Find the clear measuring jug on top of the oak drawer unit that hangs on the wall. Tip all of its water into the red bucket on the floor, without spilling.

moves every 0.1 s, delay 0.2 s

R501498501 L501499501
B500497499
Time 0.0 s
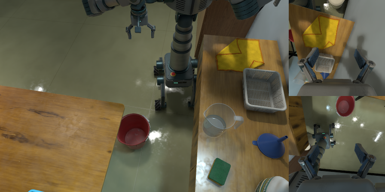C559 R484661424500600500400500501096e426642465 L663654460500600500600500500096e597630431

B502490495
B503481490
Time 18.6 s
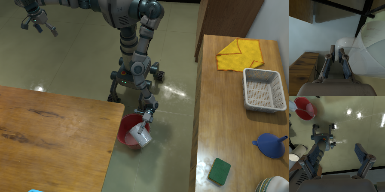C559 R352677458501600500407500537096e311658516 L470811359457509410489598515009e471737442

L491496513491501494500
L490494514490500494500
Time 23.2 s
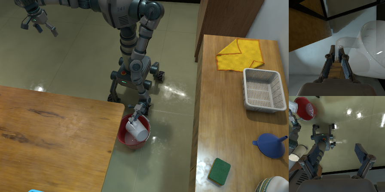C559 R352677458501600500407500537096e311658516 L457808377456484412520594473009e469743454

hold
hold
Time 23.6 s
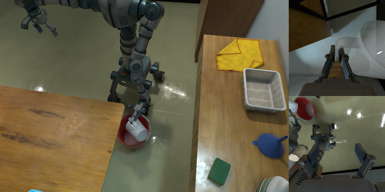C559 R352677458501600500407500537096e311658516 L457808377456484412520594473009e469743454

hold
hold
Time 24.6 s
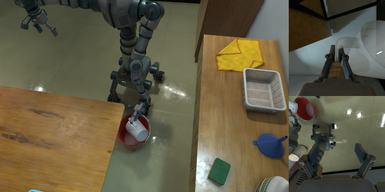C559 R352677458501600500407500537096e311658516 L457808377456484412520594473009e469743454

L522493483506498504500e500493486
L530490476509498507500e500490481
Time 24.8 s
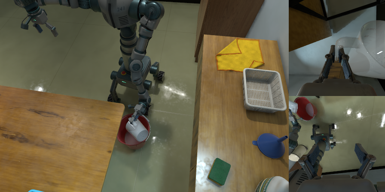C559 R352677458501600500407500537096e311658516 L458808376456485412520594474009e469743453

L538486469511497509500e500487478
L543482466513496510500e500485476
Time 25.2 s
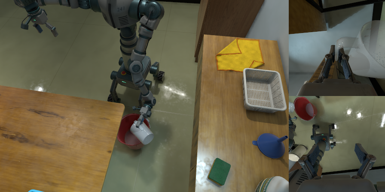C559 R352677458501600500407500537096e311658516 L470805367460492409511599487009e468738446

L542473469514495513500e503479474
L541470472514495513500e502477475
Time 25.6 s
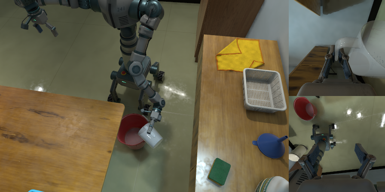C559 R352677458500600500407500537096e311658516 L490795352466506406492599509009e469730435

L530454475515494515500
L529449478514493516500e499459475
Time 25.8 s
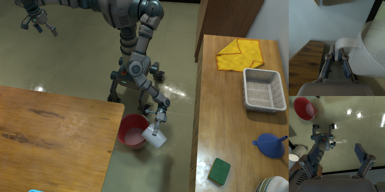C559 R352677458500600500407500537096e311658516 L498788347469513406481596519009e469724429

L526447483513493516500e500456476
L522446488513493515500e499455479
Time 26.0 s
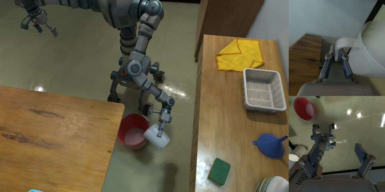C559 R352677458500600500407500537096e311658516 L505779341471520406469590529009e468716424

L518444492512494515500e498453483
L515441494511494515500e499451486
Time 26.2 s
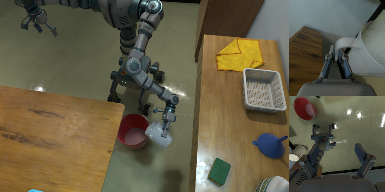C559 R352676458500600500407500537096e311658516 L511767338473526407456582536009e468706418

L514439496510494514500e500449489
L513439498510493515500e503448491
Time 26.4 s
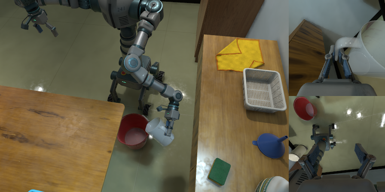C559 R352677458500600500407500537096e311658516 L515756336475532409445573541009e468696414

L516441497509493515500
L520445497509493515500
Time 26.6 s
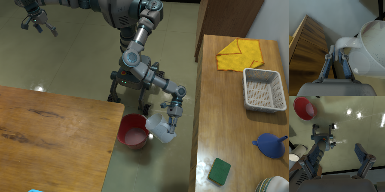C559 R352676458500600500407500537096e311658516 L518743335475536410435563543009e468684412

L527449495509492516500
L534452493508492516500
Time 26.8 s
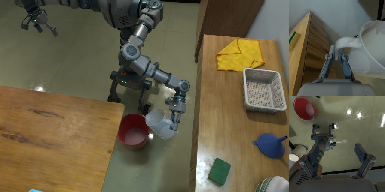C559 R352677458500600500407500537096e311658516 L522730335476540411426551543009e469673411

L541457492507492515500
L546463491507492515500
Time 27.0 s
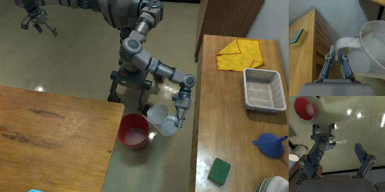C559 R352677458501600500407500537096e311658516 L527719334476543413418539541009e473663410

L552469491506491514500e548480493
L557474492504491512500e550487495
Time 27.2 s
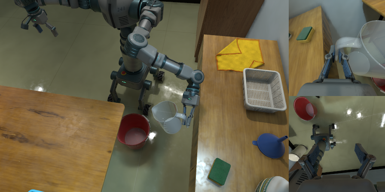C559 R352676458501600500407500537096e311658516 L536710332476545414411527538009e481656408

L557479492503491510500e549493497
L556484492502492508500
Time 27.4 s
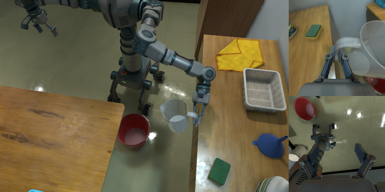C559 R352677458501600500407500537096e311658516 L547703331477546414407515533009e491651407

L555486492501492506500
L554488492500492504500
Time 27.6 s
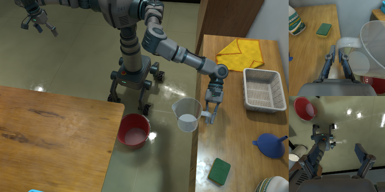C559 R353676458500600500407500537096e311658516 L560699329479547414404507528009e502649407

L547494494499493502500
L537502496499495500500
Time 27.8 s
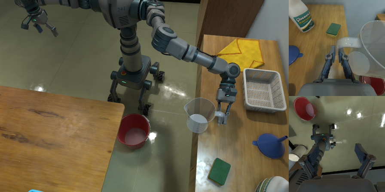C559 R353676458500600500407500537096e311658516 L573696327481547414402501522009e513650407

L523510497499497500500
L511516498499498500500
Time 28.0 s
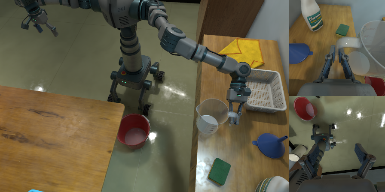C559 R353676458500600500407500537096e311658516 L584695326485547413401499517009e522652408

L504514500
L501510502
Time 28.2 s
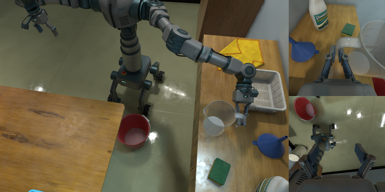C559 R353676458500600500407500537096e311658516 L590698325487547413401499515009e527655409

L499506503500500500500
L499503502501500500527
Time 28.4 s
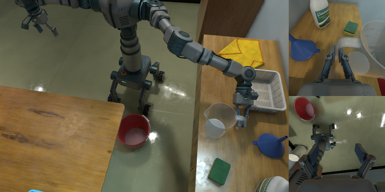C559 R353676458500600500407500537096e311658516 L591702325488546412401500514009e528658409

hold
hold
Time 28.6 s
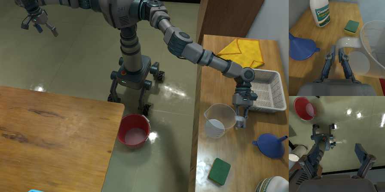C559 R353676458500600500407500537096e311658516 L591704325488546412401500513009e529659409

hold
hold
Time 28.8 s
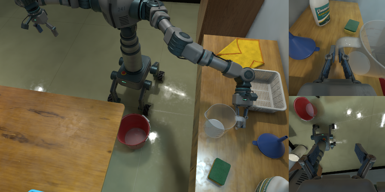C559 R353676458500600500407500537096e311658516 L591704325488547412401499513009e529659409

hold
hold
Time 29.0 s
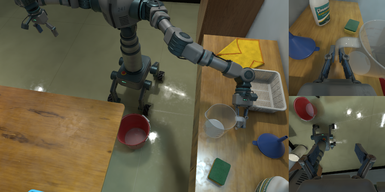C559 R353676458500600500407500537096e311658516 L591704325488547413401499513016e529660409

hold
hold
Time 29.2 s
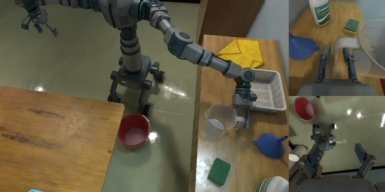C559 R353676458500600500407500537096e311658516 L591704325488547413401500514036e529660409

hold
hold
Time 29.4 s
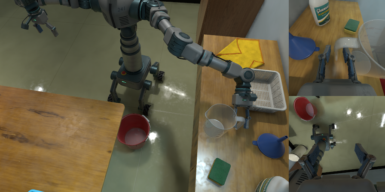C559 R353676458500600500407500537096e311658516 L591704325488547413401500514036e529660409

hold
L498497502
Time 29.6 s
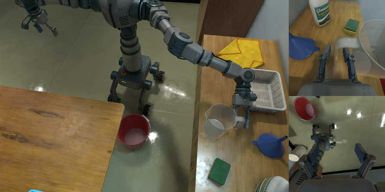C559 R353676458500600500407500537096e311658516 L591704325488547413401500514036e529660409

hold
L498497502
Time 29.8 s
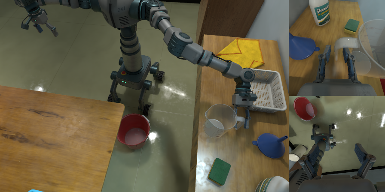C559 R353676458500600500407500537096e311658516 L591704325488547413401500514036e529660409

hold
hold
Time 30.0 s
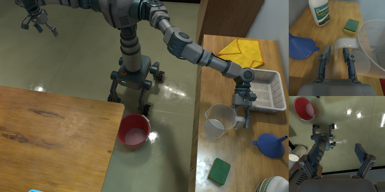C559 R353676458500600500407500537096e311658516 L591704325488547413401500514036e528659409

L501496506
L503494511
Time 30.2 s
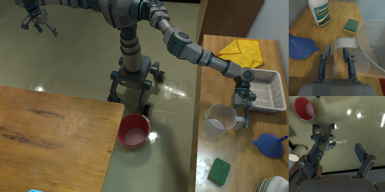C559 R353676458500600500407500537096e311658516 L591704325488547413401500514036e528659409

L503489518
Re500500499 L504484526e496484502
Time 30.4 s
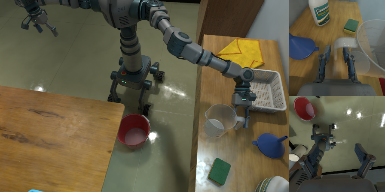C559 R353676458500600500407500537096e311658516 L591704326488547413401500514036e528659409

L503479533
L503478537
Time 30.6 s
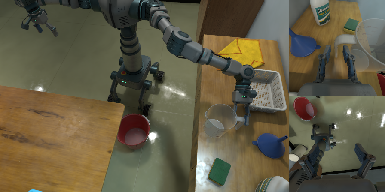C559 R353676458500600500407500537096e311658516 L592702330488547413401500513036e527657409

L504481535
L504484530
